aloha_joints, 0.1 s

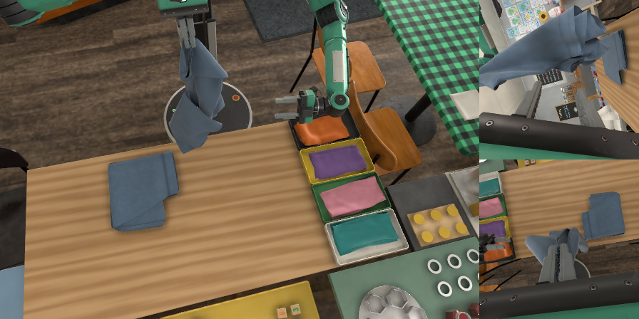R joints 104 34 -77 118 88 -101 -94, 518 -97 661, 38 -1 -92, -4 -100 -1, 4. L joints 30 36 -38 73 134 -83 -34, 564 173 328, -19 -98 -4, 45 -5 -89, 50. Torso joints 919. Base. Camera 1132 -151 1293, -39 13 -91, 26 97 3
[0.518, 0.628, -0.658, 1.278, 2.338, -1.448, -0.593, 0.46, 1.821, 0.588, -1.342, 2.061, 1.533, -1.764, -1.649, 0.03, 0.919, 0.000, 0.000, 0.000]

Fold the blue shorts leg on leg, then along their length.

[0.533, 0.632, -0.695, 1.263, 2.376, -1.444, -0.469, 0.46, 1.819, 0.580, -1.343, 2.065, 1.526, -1.760, -1.674, 0.01, 0.922, 0.000, 0.000, 0.000]
